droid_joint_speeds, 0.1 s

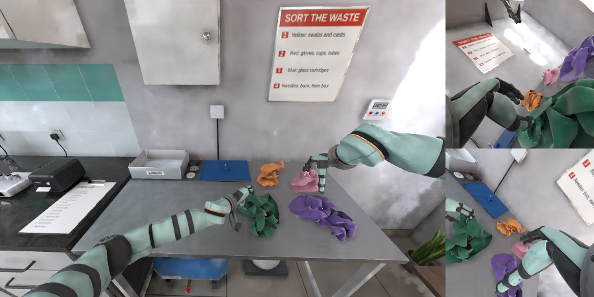R joints 93 87 -81 117 -126 74 -143, 486 -281 275, 0 0 -100, 100 0 0, 81, tips 13 -10 103, 18 89 104, 3 89 105. L joints 53 20 -61 80 0 -25 69, 566 -100 92, 47 -44 -76, -56 52 -64, 36, tips 13 -15 104, 18 -64 106, 4 -64 105. Torso joints 333. Base. Head 2 27. Camera 109 1 599, 87 2 -50, 3 -100 0

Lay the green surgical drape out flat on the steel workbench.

[0.00, 0.00, 0.00, 0.00, 0.00, 0.00, 0.00, 0.00, 0.000, 0.000, 0.000, 0.000, 0.000, 0.000, 0.000, 0.000, 0.000, 0.00, -0.06, 0.01, -0.11, -0.05, 0.06, -0.01, 0.56, 0.000, 0.000, 0.000, 0.000, 0.000, 0.000, 0.000, 0.000, 0.000, 0.000, 0.000, 0.000, 0.00, 0.00, 0.00]
